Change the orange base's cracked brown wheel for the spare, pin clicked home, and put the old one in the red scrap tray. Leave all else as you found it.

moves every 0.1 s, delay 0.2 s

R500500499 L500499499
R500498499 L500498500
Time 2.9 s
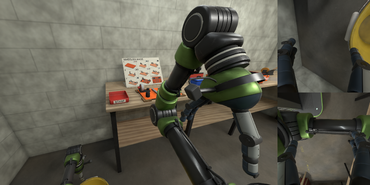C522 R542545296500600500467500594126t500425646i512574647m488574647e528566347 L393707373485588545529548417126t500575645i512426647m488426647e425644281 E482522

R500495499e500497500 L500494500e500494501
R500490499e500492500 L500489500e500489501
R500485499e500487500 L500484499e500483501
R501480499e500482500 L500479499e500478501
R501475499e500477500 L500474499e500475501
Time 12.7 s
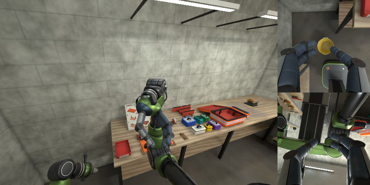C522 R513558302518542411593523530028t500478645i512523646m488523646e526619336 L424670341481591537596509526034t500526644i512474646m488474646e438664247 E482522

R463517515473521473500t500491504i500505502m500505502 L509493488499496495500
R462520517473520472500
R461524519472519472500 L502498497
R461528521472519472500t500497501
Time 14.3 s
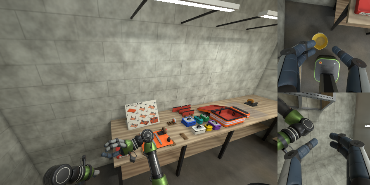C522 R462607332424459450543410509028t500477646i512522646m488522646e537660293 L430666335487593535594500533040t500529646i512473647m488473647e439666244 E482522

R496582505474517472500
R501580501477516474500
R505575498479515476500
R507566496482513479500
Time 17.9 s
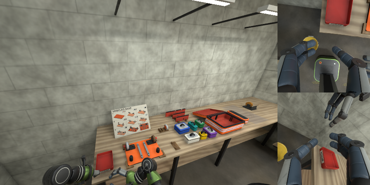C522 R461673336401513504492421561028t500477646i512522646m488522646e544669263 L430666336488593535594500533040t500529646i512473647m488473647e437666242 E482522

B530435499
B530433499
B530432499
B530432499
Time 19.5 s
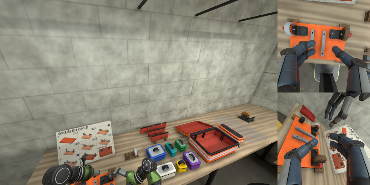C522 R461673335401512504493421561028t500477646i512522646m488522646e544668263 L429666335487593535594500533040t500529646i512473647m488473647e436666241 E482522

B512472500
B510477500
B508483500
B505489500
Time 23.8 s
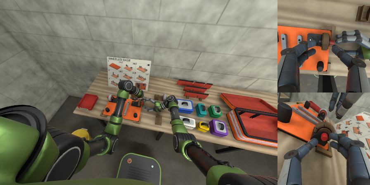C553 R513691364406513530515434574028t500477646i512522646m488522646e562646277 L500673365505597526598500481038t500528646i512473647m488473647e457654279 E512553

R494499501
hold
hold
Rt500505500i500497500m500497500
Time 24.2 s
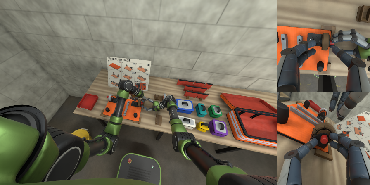C553 R510691365406514530514434574028t500477646i512522646m488522646e561646278 L500673365505597526598500481038t500528646i512473647m488473647e457654278 E512553

Ri500496500m500496500
Rt500505500
Rt500505500i500496500m500496500
Rt500505500i500496500m500496500
Rt500505500i500496500m500496500
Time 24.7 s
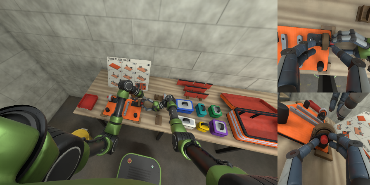C553 R510691365406514530514434574020t500481646i512519646m488519646e561646278 L500673365505597526598500481038t500528646i512473647m488473647e457654279 E512553

Rt500505500i500496500m500496500
Rt500500499i500496500m500496500
Rt500499499i500496500m500496500
Ri500501500m500496500
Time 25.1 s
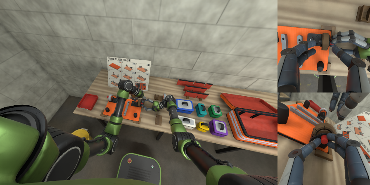C553 R510691365406514530514434574012t500486646i512515646m488515646e561646278 L500673365505597526598500481038t500528646i512473647m488473647e457654279 E512553

Ri500501500m500496500
Rm500495500
Rt500504499i500496499m500497499
Rt500511496i500491497m500493497
Rt500512495i500490496m500493496
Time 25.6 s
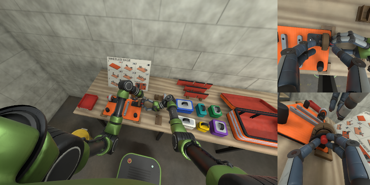C553 R510691365406514530514434574011t500484645i512514647m488510647e561646278 L500673365505597526598500481038t500528646i512473647m488473647e457654278 E512553

Rt500512495i500491497m500492496
Rt500514494i500489496m500490496
Rt500516493i500487495m500489495
hold
Ri500486495m500489495
hold
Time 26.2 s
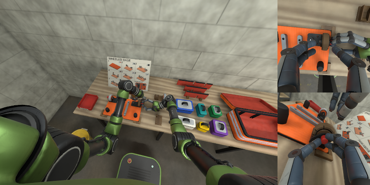C553 R510691365406514530514434574006t500487644i512512646m488508646e561646278 L500673365505597526598500481038t500528646i512473647m488473647e457654278 E512553

R503499498
R505499498
R506499497t500517492i500485494m500488495
R507499497t500520490i500483492m500486493
R508499497t500522488i500481490m500484492
R510499497t500523488i500480490
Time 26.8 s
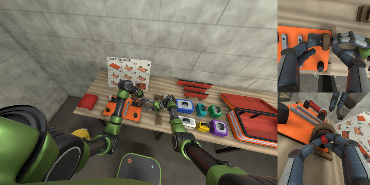C553 R511691365406513530514434574005t500487644i512512647m488508646e561646278 L500673365505597526598500481038t500528646i512473647m488473647e457654278 E512553

R510499497i500479490m500483492
R510499497m500484492
R510499497
R510499497
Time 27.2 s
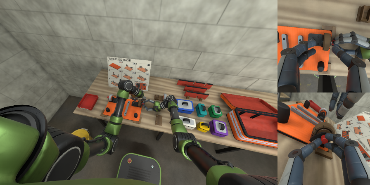C553 R512691364406514530514434574005t500488644i512512646m488507646e562646278 L500673365505597526598500481038t500528646i512473647m488473647e458654278 E512553

R510499497
R510499497
hold
hold
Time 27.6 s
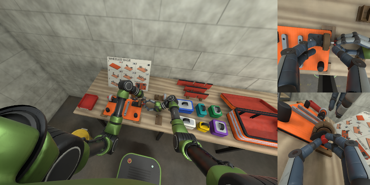C553 R514691364406513530514434574004t500488644i512512646m488507646e562646277 L500673365505597526598500481038t500528646i512473647m488473647e457654278 E512553

hold
hold
Rt500518492i500483493m500489495
Rt500516493i500485493m500490495
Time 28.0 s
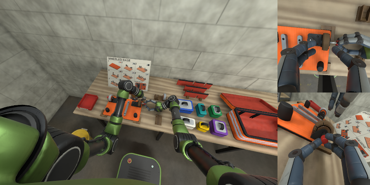C553 R516691364406513530514434574004t500488644i512512646m488507646e562647277 L500673365505597526598500481038t500528646i512473647m488473647e457654279 E512553

hold
Rt500516493
hold
R499499499
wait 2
R503500498t500513495i500487495m500493497 L501505499t500499500
R507500497t500510496i500489496m500494498 L502512500
R512500496t500509497i500490496m500496498 L503517500t500496499i500503500m500503500
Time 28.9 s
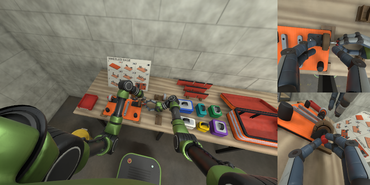C553 R516691364406513530514434574005t500487644i512512646m488507645e563647277 L500673365505597526598500481038t500528646i512473647m488473647e457654279 E512553

R515499496t500508497i500491496 L503517499t500498500i500502500m500502500
R515499496t500507498i500491497m500497499 L502516499t500496499i500503499m500503499
R512499496i500492497 L501515498t500501500i500500501m500500501
R508499497t500506498m500498499 L500513499t500501500i500500501m500500501
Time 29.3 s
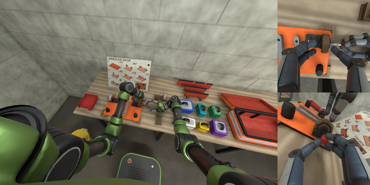C553 R520691363406514530514434574006t500487645i512512646m488508646e564647277 L501678365505597525598500481033t500526645i512475646m488475646e457655277 E512553

R505499498 L500511499t500501500i500500501m500500501
L500507499
Rt500505498i500492497 Li500500499m500500499
hold
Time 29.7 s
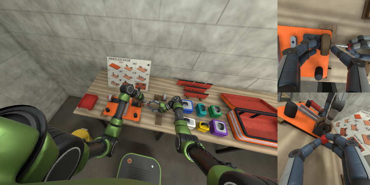C553 R523691362406514530514434574006t500487645i512512647m488508646e565647276 L501683365505597525598500481033t500526645i512475647m488475647e456655276 E512553

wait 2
Rm500498500 Lt500497500i500504500m500504500
Lt500496500
Li500504500m500504500
Lt500496500i500504500m500504500
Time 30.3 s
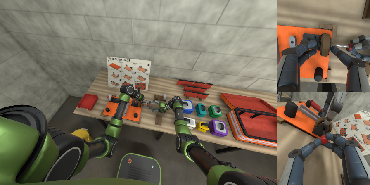C553 R523691362406514530514434574007t500487645i512512647m488508646e565647276 L501684365505597526598500481033t500525645i512476646m488476646e456655275 E512553

Lt500496500i500504500m500504500
Li500504500m500504500
Lt500496500i500504500m500504500
Lt500501500i500504500m500504500
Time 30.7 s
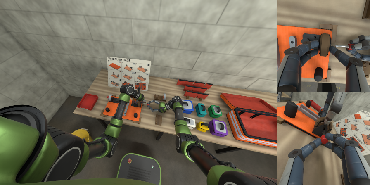C553 R523691362406514530514434574007t500487645i512512647m488508646e565647276 L501684365505597526598500481023t500520645i512481646m488481646e456655275 E512553

Lt500499500i500501500m500501500
Lt500492497i500506498m500506498
Lt500483493i500510496m500510496
Lt500478490i500515494m500515494
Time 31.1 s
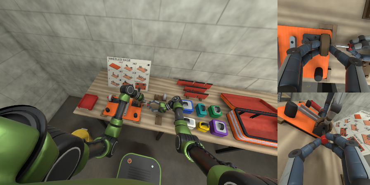C553 R523691362406514530514434574007t500487645i512512647m488508646e565647276 L501683365505597526598500481020t500521646i512483647m488484647e456655275 E512553

Lt500480491
Li500516494m500515494
Lt500481492
hold
R500498498 L499498499
R500493492500501500500 L500493499
R499487484500502500500 L500487499
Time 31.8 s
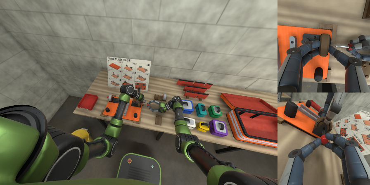C553 R523691362406514530514434574007t500487645i512512647m488508646e565647276 L501684365505597526598500481016t500517644i512484646m488484646e456655275 E512553

R498482472501505500500 L499478499
R496480463502510500500 L498472499
R495482455502515500500t500506497i500491496m500497498 L498466500
R494485453503519500500t500507497i500490496m500496498 L498465500
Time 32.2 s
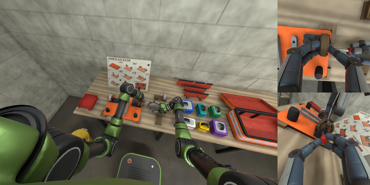C553 R523687358407514533516434573007t500486645i512512647m488509646e564650268 L501680365505597526598500481016t500517644i512484646m488484646e456655276 E512553

R494487457503519500500t500508497 L498470500
R494490463503516500500 L498479500
R495492473502512500500 L498489500
R496495481502508500500t500505498i500493497m500499499 L499495500
